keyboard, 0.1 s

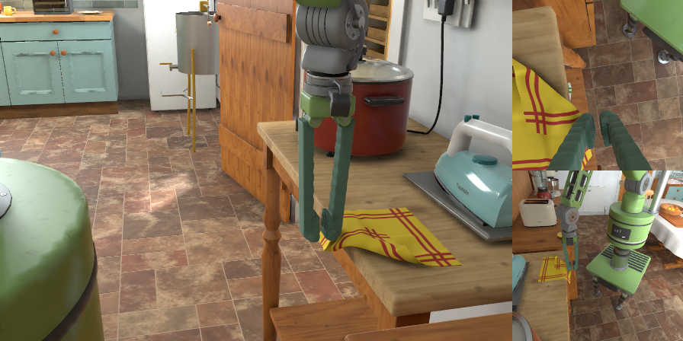R 106 388 756, 0 100 0, -98 0 -20, 8. Camera 1287, 0 36 93, 100 -1 0

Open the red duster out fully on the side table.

> z14
